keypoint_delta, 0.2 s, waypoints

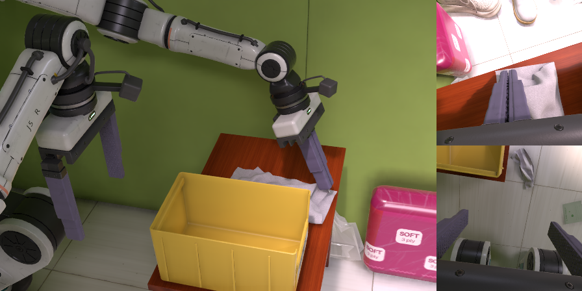R -213 554 634, 0 100 0, -28 0 -96, 128. L 166 718 844, 35 91 -22, -44 -5 -89, 2. Camera 1107, -3 59 81, 100 6 0

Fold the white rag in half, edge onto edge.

L503502503505501508501499499
